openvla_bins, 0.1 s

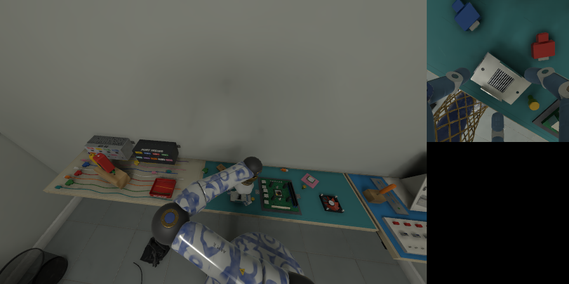R 129 262 718, -7 68 73, 100 6 3, 77, tips 0 -47 147, 40 23 147, -40 23 146. Base. Head 25 45. Camera 756, 0 -71 -71

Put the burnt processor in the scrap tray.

144 123 124 129 109 107 138 128 128 128 128 128 128 128 128 128 128 128 128 128 128
